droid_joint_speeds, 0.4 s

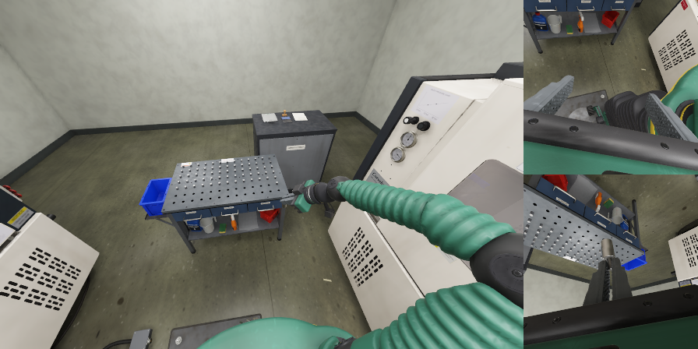R joints 81 27 76 119 10 25 -72, 542 -216 1372, 55 38 -74, -71 68 -17, 7. L joints 59 0 -30 125 28 85 52, 192 381 1395, 47 -43 -77, -53 -84 15, 110. Torso joints 930. Base. Head -12 42. Camera 117 -32 1926, 72 -15 -67, -21 -98 -1

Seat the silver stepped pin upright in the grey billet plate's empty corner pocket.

[-0.05, -0.04, 0.00, 0.01, 0.01, -0.03, 0.04, 1.00, 0.01, 0.10, -0.01, -0.06, 0.03, 0.02, -0.04, 0.00, 0.000, 0.073, -0.030, -0.324, 0.00, 0.00]
